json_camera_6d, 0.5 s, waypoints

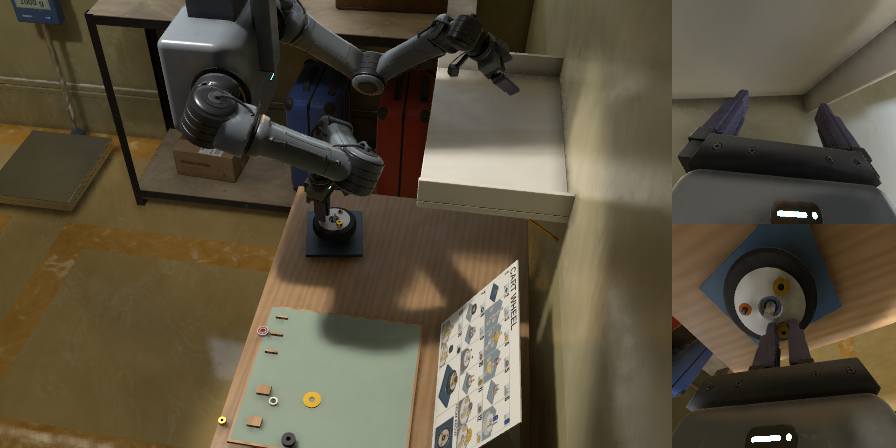R -38 -28 2028, 1 72 69, -41 63 -66, 17. L 441 -383 1842, 66 32 68, -5 -88 47, 94. Base. Camera 1459, -2 -73 -69
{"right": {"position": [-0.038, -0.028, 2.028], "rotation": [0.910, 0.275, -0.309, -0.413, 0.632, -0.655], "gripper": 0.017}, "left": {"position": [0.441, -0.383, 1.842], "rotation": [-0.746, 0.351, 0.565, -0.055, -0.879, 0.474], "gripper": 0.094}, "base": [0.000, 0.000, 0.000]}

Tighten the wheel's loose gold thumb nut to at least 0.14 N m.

{"right": {"position": [-0.038, -0.028, 2.028], "rotation": [0.817, 0.389, -0.426, -0.577, 0.571, -0.585], "gripper": 0.000}, "left": {"position": [0.441, -0.383, 1.842], "rotation": [-0.747, 0.351, 0.565, -0.055, -0.879, 0.474], "gripper": 0.094}, "base": [0.000, 0.000, 0.000]}
